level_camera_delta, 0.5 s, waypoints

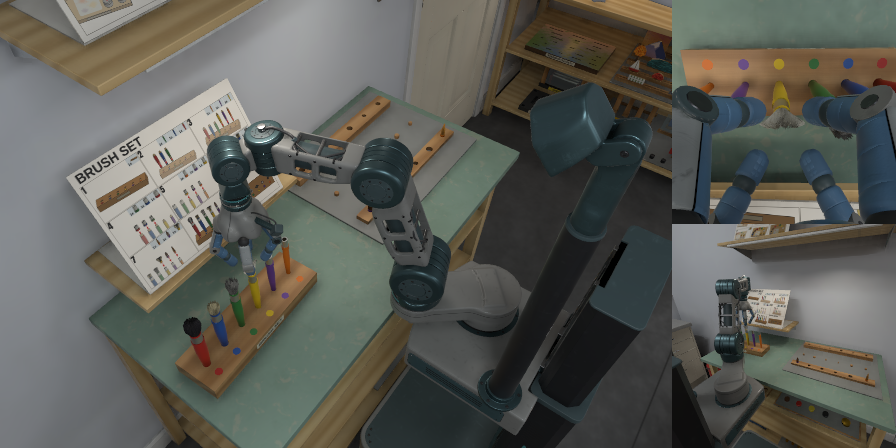R -189 947 719, 3 100 -8, -98 1 -19, 48, tips 0 -33 157, 33 0 157, 0 33 158, -33 0 157. Base. Camera 1184, 0 76 65, 100 0 0

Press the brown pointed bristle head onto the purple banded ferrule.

R501498500499500500499t500500500i500500500m500500500r500500500 B500500500
